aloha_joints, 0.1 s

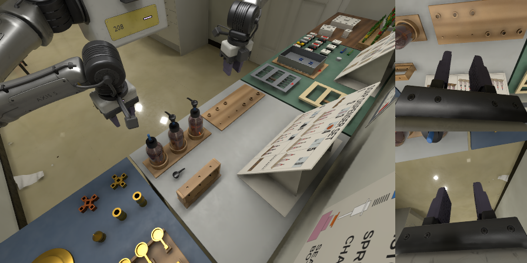R joints 70 57 -71 127 93 -104 68, 372 -249 242, -21 -4 -98, 5 -100 3, 39. L joints 94 43 -101 118 93 -82 59, 434 165 231, -8 -1 -100, 26 96 -3, 32. Torso joints 381. Base. Camera 789 -329 608, -47 41 -78, 69 73 -3
[1.639, 0.752, -1.763, 2.060, 1.630, -1.436, 1.026, 0.34, 1.223, 0.988, -1.244, 2.221, 1.627, -1.823, 1.185, 0.42, 0.381, 0.000, 0.000, 0.000]

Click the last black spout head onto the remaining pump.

[1.639, 0.752, -1.763, 2.059, 1.630, -1.436, 1.024, 0.34, 1.233, 0.950, -1.225, 2.134, 1.698, -1.814, 1.271, 0.42, 0.381, 0.000, 0.000, 0.000]
